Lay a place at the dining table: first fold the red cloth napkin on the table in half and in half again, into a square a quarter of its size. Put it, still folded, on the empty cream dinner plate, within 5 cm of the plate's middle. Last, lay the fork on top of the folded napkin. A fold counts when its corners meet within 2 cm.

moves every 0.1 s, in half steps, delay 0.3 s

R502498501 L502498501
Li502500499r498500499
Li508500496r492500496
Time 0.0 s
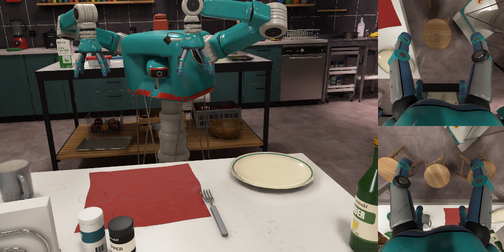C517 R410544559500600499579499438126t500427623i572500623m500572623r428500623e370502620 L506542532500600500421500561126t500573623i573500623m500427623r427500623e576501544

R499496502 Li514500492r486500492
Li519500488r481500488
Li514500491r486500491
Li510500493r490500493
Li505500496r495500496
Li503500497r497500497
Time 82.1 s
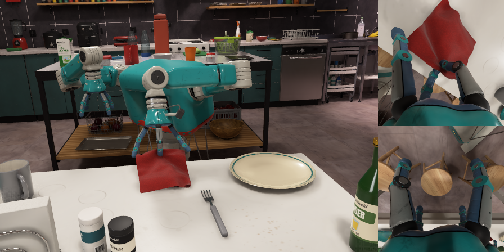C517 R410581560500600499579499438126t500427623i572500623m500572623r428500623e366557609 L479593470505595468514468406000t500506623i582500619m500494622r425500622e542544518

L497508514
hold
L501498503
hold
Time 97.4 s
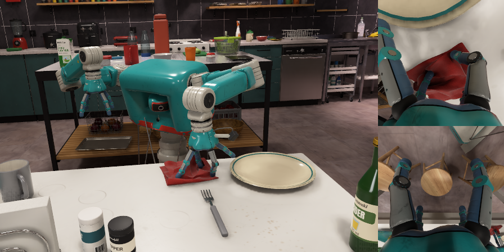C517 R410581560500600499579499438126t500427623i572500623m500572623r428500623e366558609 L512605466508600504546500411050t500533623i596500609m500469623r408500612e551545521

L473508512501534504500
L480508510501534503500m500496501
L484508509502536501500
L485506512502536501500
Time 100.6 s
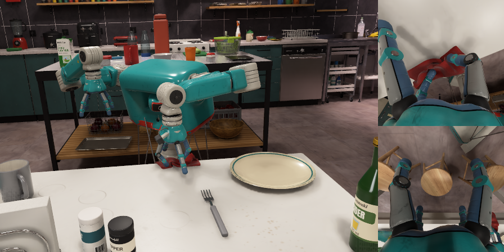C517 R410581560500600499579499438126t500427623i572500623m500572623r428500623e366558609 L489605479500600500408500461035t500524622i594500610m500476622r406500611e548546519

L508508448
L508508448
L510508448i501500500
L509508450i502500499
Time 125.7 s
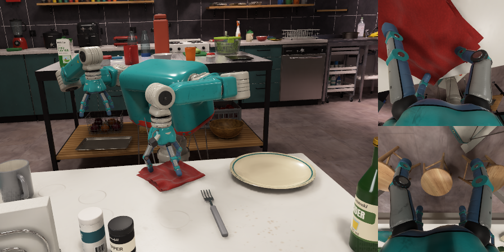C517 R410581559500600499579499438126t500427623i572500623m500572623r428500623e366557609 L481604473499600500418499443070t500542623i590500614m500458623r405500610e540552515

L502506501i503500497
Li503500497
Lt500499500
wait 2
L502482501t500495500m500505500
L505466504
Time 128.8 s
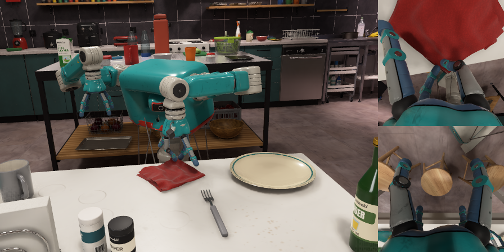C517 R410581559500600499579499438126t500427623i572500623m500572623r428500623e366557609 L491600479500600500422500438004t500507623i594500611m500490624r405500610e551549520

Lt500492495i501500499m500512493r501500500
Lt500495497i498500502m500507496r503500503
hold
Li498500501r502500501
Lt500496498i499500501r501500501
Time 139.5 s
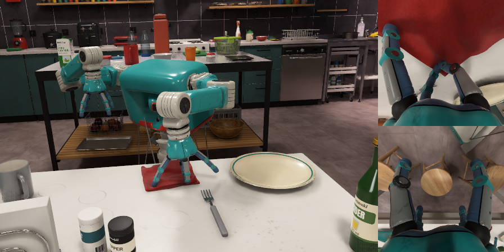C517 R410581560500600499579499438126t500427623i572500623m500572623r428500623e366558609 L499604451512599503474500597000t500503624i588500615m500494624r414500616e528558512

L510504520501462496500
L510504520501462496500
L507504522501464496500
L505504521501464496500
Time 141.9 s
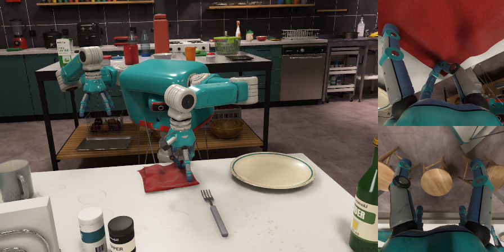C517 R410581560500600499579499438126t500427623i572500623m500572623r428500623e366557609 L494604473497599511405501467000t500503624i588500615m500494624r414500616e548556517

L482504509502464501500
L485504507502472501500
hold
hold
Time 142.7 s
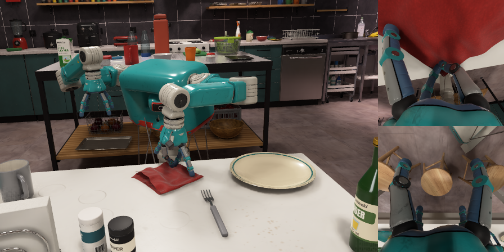C517 R410581560500600499579499438126t500427623i572500623m500572623r428500623e366558609 L488604476493599509425501434000t500503624i588500615m500494624r414500616e547556517

L483504475t500553500i508500493m500445499r491500493
L486506478t500547495i506500495m500444495
L487508483t500527493m500452490
L486508487t500511497m500464489
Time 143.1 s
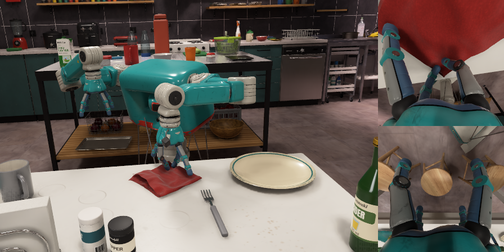C517 R410581560500600499579499438126t500427623i572500623m500572623r428500623e366557609 L486604472497600498426496433021t500518627i590500613m500484625r410500613e545556516

L484502490t500501500m500479491
L483496494t500497501m500496498
L482494496t500497501m500512506
L484496497m500517508
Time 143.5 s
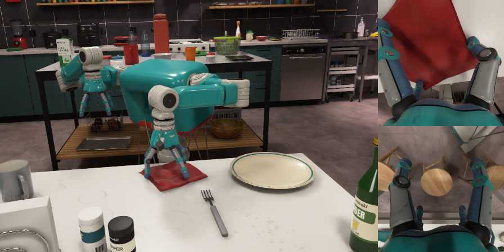C517 R410581559500600499579500438126t500427623i572500623m500572623r428500623e366558609 L482605468497600499426497433126t500566622i596500608m500427619r404500609e540558514

L485496499m500514506
Lm500509503
L497498501m500507502
L500488500m500506502
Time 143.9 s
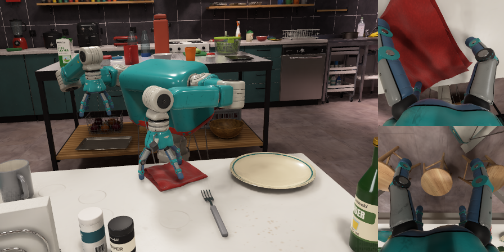C517 R410581559500600499579499438126t500427623i572500623m500572623r428500623e366557609 L478605467497600498426497433121t500563623i596500608m500429620r404500609e536558513

L500476500m500506502
L501460498m500502501
L503446491m500499500
L505438480m500498499
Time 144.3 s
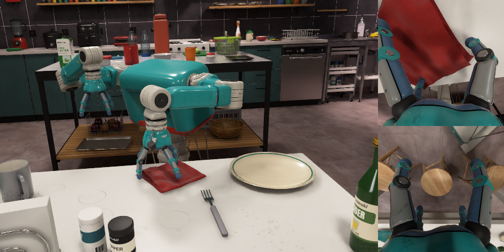C517 R410581559500600499579500438126t500427623i572500623m500572623r428500623e366557609 L477604466497600498426497433113t500563623i596500608m500437623r404500609e534558513

L504438476
L503460484
L501484496
L502496501
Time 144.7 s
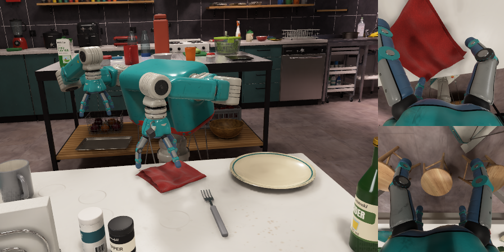C517 R410581560500600499579500438126t500427623i572500623m500572623r428500623e366557609 L478594464497600498426496433111t500563623i596500608m500438624r404500609e532554513

hold
L504498501500504500500t500495500m500504500
L518500498500514500500t500487500m500512500
L531502496500526500500m500512500
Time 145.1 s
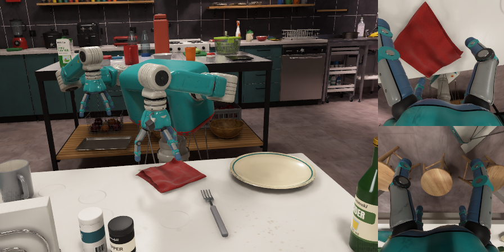C517 R410581560500600499579499438126t500427623i572500623m500572623r428500623e366557609 L478589462497600498426496433112t500563623i596500608m500437623r404500609e529552512

L537504496501532498500t500492500m500512500
L539504497501534498500t500496500m500512500
L539504497500534500500t500497500m500512500
L537504496500534500500t500495500m500512500
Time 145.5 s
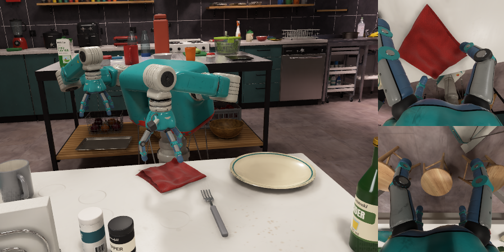C517 R410581560500600499579499438126t500427623i572500623m500572623r428500623e366557609 L483590461498600499415497447087t500551623i596500608m500450623r404500609e532552513

L537504498501532498500t500493500m500512500
L537502496501532498500t500492500m500512500
L537504496500534500500t500489500m500512500
L539504497500532500500t500488500m500512500
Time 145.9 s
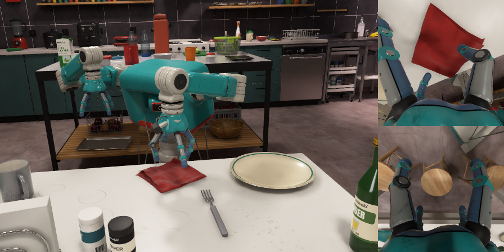C517 R410581560500600499579499438126t500427623i572500623m500572623r428500623e366557609 L491591460498600499405498467071t500546623i596500608m500462623r404500609e537553514

L539504497499532497500t500488500m500512500
L537502498499532497500t500487500m500505500
L530502498500528500500t500487500m500505500
L524502498500522500500t500496499m500507498
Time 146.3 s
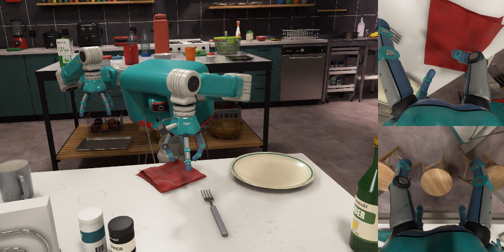C517 R410581559500600499579499438126t500427623i572500623m500572623r428500623e366558609 L499592459499600500400499492044t500533623i596500608m500476623r404500609e541553515

L515500499500512500500t500487493i498500502m500523488r503500502
L506498500500504500500t500496499i500500501m500505498r501500500
Lt500487495i498500502m500513493r503500502
Lt500504504i501500500m500489506r498500498
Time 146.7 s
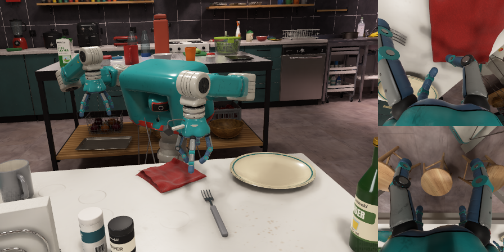C517 R410581559500600499579499438126t500427623i572500623m500572623r428500623e366558609 L505594458500600500401500511024t500521623i596500608m500484622r404500609e545553517

L497496503500498500500t500504503m500489505r499500499
L484498516500486500500
L471500528500472500500
L467502533499466502500
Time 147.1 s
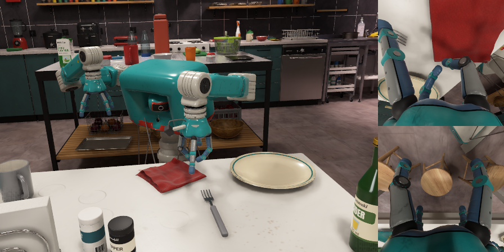C517 R410581559500600499579500438126t500427623i572500623m500572623r428500623e366558609 L505594458500600500401500512014t500516622i595500610m500488621r405500609e545553517

L467502533499466502500
L468500531499464502500r500500501
L465500532499464502500
L465502532500466500500r499500500
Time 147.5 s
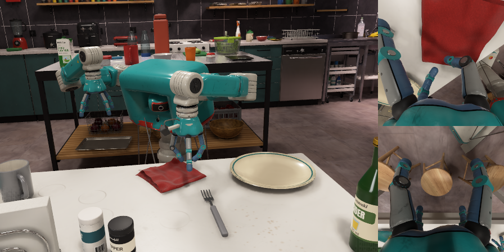C517 R410581559500600499579500438126t500427623i572500623m500572623r428500623e366557609 L499594464499600500400499492021t500517623i596500608m500483623r405500609e547553517

L468502531500466500500
L469504529499466502500e496496499
L474508527499470502500r499500499e498498499
L481518519499480502500e500502500
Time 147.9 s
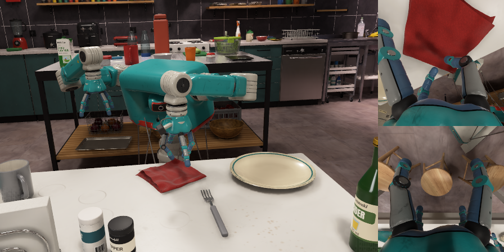C517 R410581559500600499579500438126t500427623i572500623m500572623r428500623e366557609 L491595471499600499406499465022t500517623i596500608m500482623r404500609e547553517

L488530511500490500500
L496530505
L501524504
L502514501
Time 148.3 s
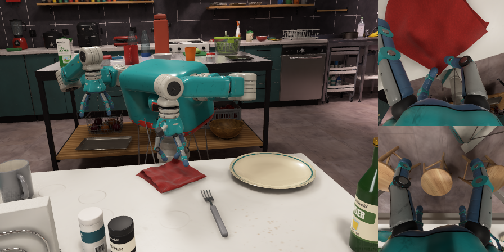C517 R410581559500600499579500438126t500427623i572500623m500572623r428500623e366558609 L486599475498600498414497448022t500517623i596500608m500482623r405500609e546553517

hold
hold
hold
L501498503
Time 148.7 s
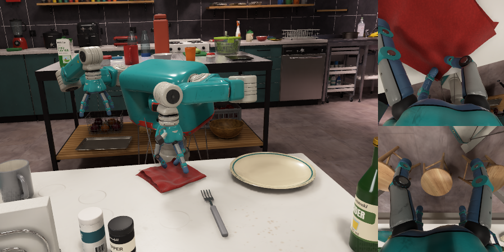C517 R410581559500600499579499438126t500427623i572500623m500572623r428500623e366558609 L486604476498600498415498448022t500517623i596500608m500482623r405500609e547555517

L499502502
L500506500
L502508501
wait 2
L494508492502500501500t500511500m500489501
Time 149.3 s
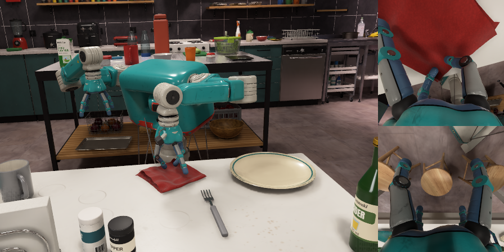C517 R410581560500600499579499438126t500427623i572500623m500572623r428500623e366558609 L486605476498600498415497448021t500517623i596500608m500483623r405500609e547555517

L489508482t500522500m500477501
L486506478503500499500t500533499m500465500
L484506478t500541497m500455498
L485506482501500498500t500543492m500449493
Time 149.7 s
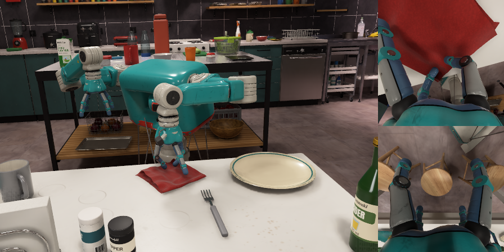C517 R410581560500600499579499438126t500427623i572500623m500572623r428500623e366558609 L485605474497600499415497448027t500521622i596500608m500481621r405500609e545556516

L486506487t500531494m500449488
L484504490t500507501m500462487
L480498495500500500500t500493506m500488497
L484496499t500490505m500513507
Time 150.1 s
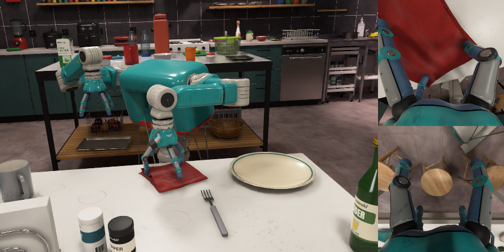C517 R410581560500600499579499438126t500427623i572500623m500572623r428500623e366558609 L481605470499600500415499448106t500563620i596500608m500443621r405500609e540557514

L485498501t500494503m500521510
L489498502t500496501m500519508
L491498501t500496501m500511504
L496490501t500497501m500509503
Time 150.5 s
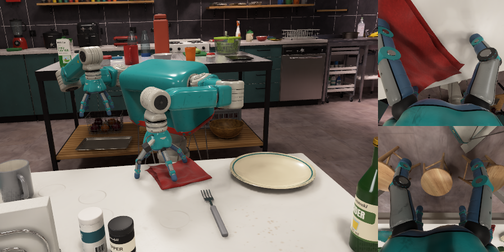C517 R410581560500600499579499438126t500427623i572500623m500572623r428500623e366558609 L478606469499600500415499447126t500569622i596500608m500415615r405500609e535558513

L499478502m500509503
L501462498t500501500
L501452496m500501501
L501454496m500498500
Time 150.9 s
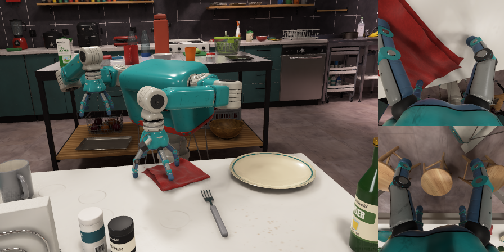C517 R410581559500600499579499438126t500427623i572500623m500572623r428500623e366558609 L476605469499600500415500448120t500565623i596500608m500431622r405500609e533558512

L503460497
L503474499
hold
hold
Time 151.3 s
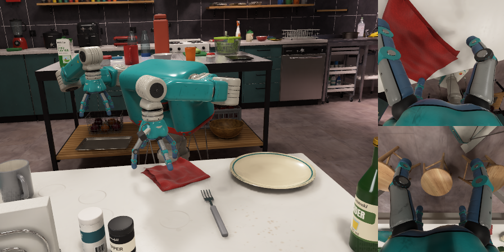C517 R410581560500600499579499438126t500427623i572500623m500572623r428500623e366558609 L476596468499600500415499447116t500565623i596500608m500436624r405500609e532555513

L499498502
hold
hold
L521498495500514500500t500491500m500507500r499500499
L540498489500528500500t500487500m500511500
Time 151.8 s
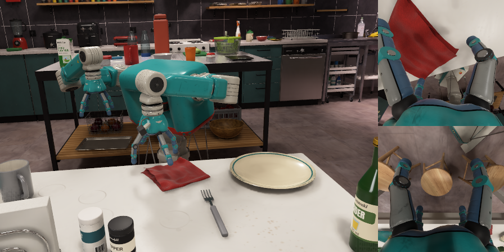C517 R410581560500600499579499438126t500427623i572500623m500572623r428500623e366558609 L476594468499600500415499448117t500566623i596500608m500435624r405500609e531554513

L549498487500532500500m500510500
L546500489500530500500t500494500m500510500
L544498488500532500500t500497500m500510500
L544498488500532500500t500496500m500510500
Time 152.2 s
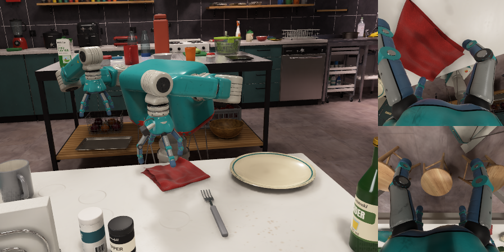C517 R410581559500600499579500438126t500427623i572500623m500572623r428500623e366558609 L481594466499600500409500460100t500556623i596500608m500442624r405500610e534554513

L546500489500532500500t500494500m500511500
L546500489499530502500t500492500m500511500
L544498488499530502500t500492500m500512500
L544498488498530499500t500493500m500512500
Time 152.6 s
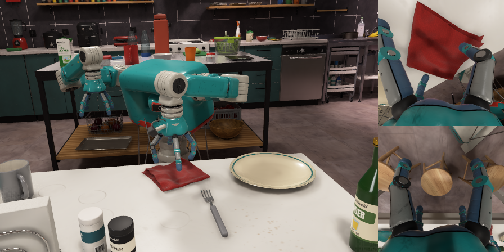C517 R410581560500600499579499438126t500427623i572500623m500572623r428500623e366558609 L491594463500600500401500483083t500550623i596500608m500454624r405500610e539553515

L542498489498530499500t500489500m500513500
L541498491500528500500t500488500m500514499
L535498491500524500500t500487499m500513499
L528498493500520500500t500487500m500507500
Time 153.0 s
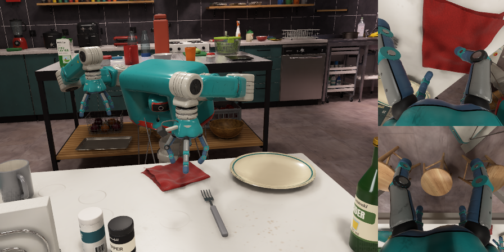C517 R410581559500600499579499438126t500427623i572500623m500572623r428500623e366558609 L502594459500600500400500509056t500539623i596500608m500469624r405500610e545553517

L516498497500512500500t500488500m500505500
Lt500496498i499500501m500508497r499500499
Lt500487493i496500503m500523488r501500501
Lt500496499i500500501m500505498r499500499
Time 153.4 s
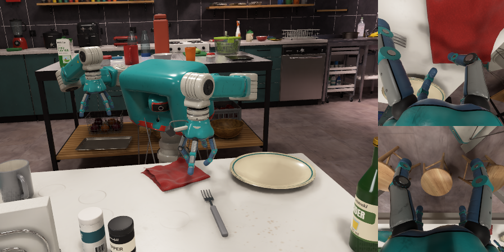C517 R410581559500600499579499438126t500427623i572500623m500572623r428500623e366558609 L508595458499600500403500524031t500524623i596500608m500480623r405500610e547553517

L502500501t500489496i497500502m500512493r501500500
L500512500t500485492i496500503m500516488r503500502
L500528500t500504502i502500499m500492504r497500498
L502530501t500510506m500484509r494500494
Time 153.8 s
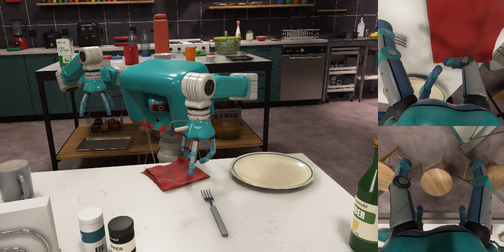C517 R410581559500600499579499438126t500427623i572500623m500572623r428500623e366558609 L508595458500600500403500524008t500514620i594500610m500493618r406500611e547553518

L502524501
L501520503t500504502i501500499m500491504r497500497
L499516502t500499500r497500497
L500508500t500499499
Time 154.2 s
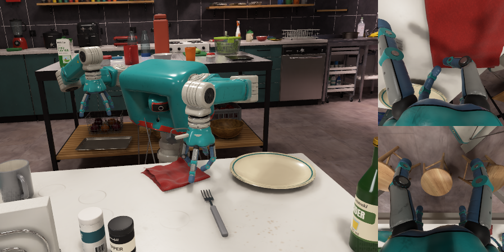C517 R410581559500600499579499438126t500427623i572500623m500572623r428500623e366558609 L508601458500600500403500524014t500516622i596500609m500488621r407500612e548555518

Lt500501500r497500497
Lt500501500
hold
Lr494500495
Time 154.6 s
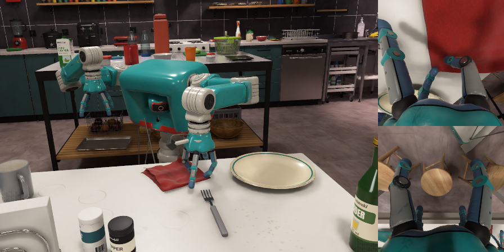C517 R410581559500600499579499438126t500427623i572500623m500572623r428500623e366558609 L508604458500600500403500524021t500518623i595500610m500483623r408500612e548556518

L501500503
L501502503r497500497
L502504501r498500498
L500504500501500498500
L500504500r498500498
L500504500500500500500m500498501r497500497
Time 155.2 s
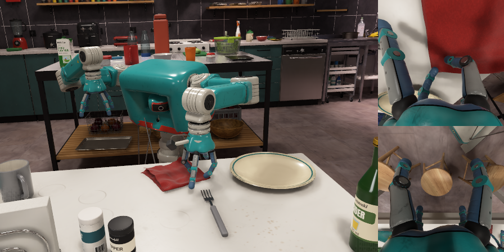C517 R410581560500600499579499438126t500427623i572500623m500572623r428500623e366558609 L508604458500600500403500524021t500518623i595500610m500483623r404500609e549556518

Lt500500501
Lm500497501
Lt500497501m500502501r498500498
L502504501t500495500m500503501
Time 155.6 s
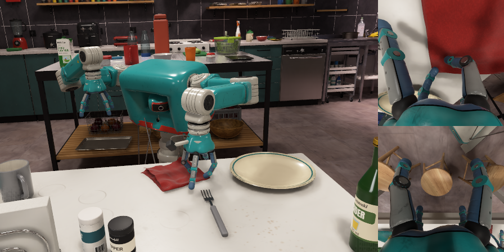C517 R410581560500600499579499438126t500427623i572500623m500572623r428500623e366558609 L508605458500600500403500524020t500517623i595500610m500484622r406500610e548556517

Lt500495500m500504501
Lt500495500m500504500
L501506503t500495500m500504500
Lt500495500m500504500
Lt500496500m500503501
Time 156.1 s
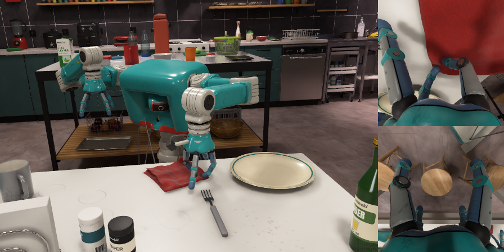C517 R410581560500600499579499438126t500427623i572500623m500572623r428500623e366558609 L508605458500600500403500524011t500512623i595500610m500487623r406500611e548556517

Lt500496500m500503501
Lt500496501m500504501
Lt500496500m500502500
Lt500496497m500506497
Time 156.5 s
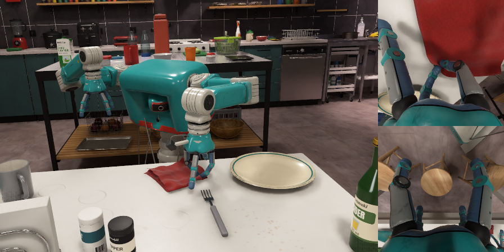C517 R410581560500600499579499438126t500427623i572500623m500572623r428500623e366558609 L508605458500600500403500524001t500506623i595500610m500492623r406500611e548556518

L502506501t500488492i499500501m500517490r500500499
Lt500482488i496500503m500525483r503500502
Lt500481488i494500505m500526482r505500504
Li494500504r504500503
Li495500504r503500502
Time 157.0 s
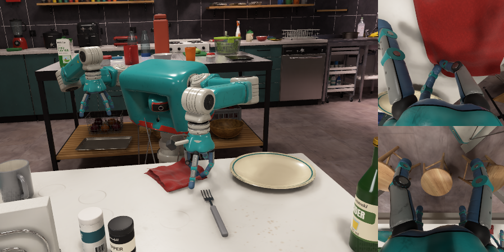C517 R410581560500600499579499438126t500427623i572500623m500572623r428500623e366558609 L508604458500600500403500524000t500505623i595500610m500493623r407500611e548556518

L503506499i494500504
Li494500504
Li496500502r499500499
Li497500502
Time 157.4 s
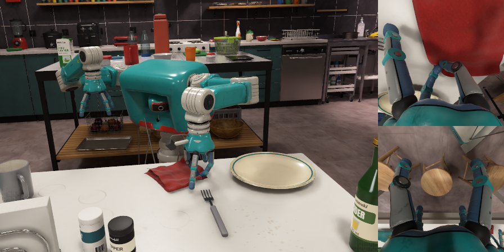C517 R410581560500600499579499438126t500427623i572500623m500572623r428500623e366558609 L508604458500600500403500524000t500505624i588500615m500493623r415500617e548556518

Li497500502
Li496500502r497500498
Li499500501
Li499500500
hold
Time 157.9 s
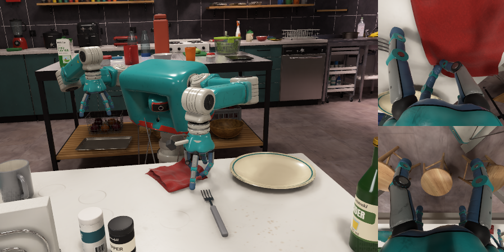C517 R410581560500600499579499438126t500427623i572500623m500572623r428500623e366558609 L508604458500600500403500524000t500506624i582500619m500494623r419500620e548556517

Li501500499
Li499500501
Li497500501
Li498500501
hold
Li499500500
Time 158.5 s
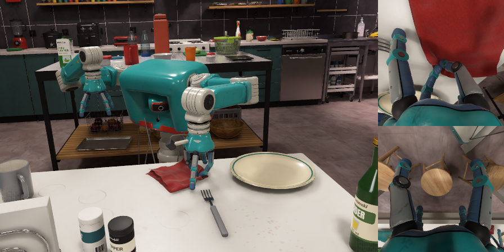C517 R410581560500600499579499438126t500427623i572500623m500572623r428500623e366558609 L508604458499600500403500524000t500506624i580500620m500495623r418500620e548556517

Lm500523483
L502498501500500500500
L505496504i498500501
L509492512501498498500
L515484518
L521478520498498499500
L521478518500496500500
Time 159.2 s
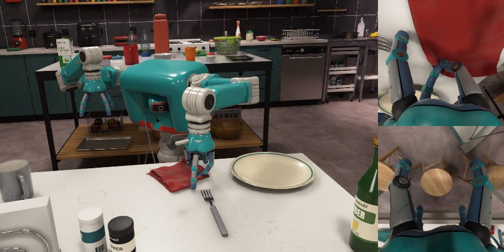C517 R410581559500600499579500438126t500427623i572500623m500572623r428500623e366558609 L508604458500600500403500524000t500506624i576500622m500495622r418500619e549556518

L519480517
L513486511
hold
hold
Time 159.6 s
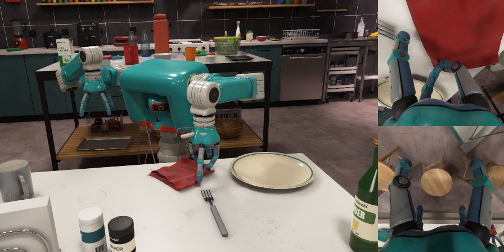C517 R410581559500600499579499438126t500427623i572500623m500572623r428500623e366558609 L513600462500600500402500522000t500506624i575500622m500495622r418500619e554553521

hold
L515492505500494500500
L530488511500488500500
L544486513500484500500
L551484511500482500500
